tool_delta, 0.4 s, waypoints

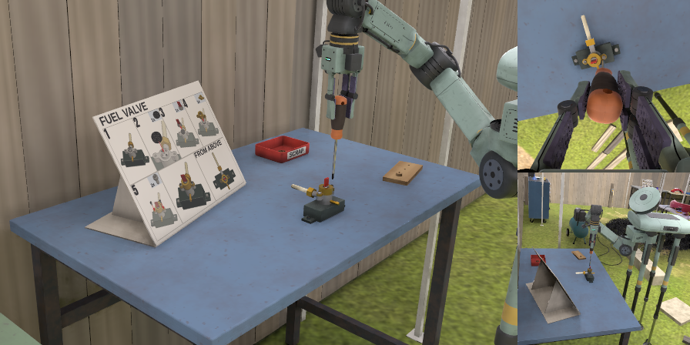R 198 374 1427, 0 100 0, 83 0 56, 32. Base. Camera 631, 1 35 94, 100 -3 0

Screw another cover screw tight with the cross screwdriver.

R503500503500500421468 B500500500
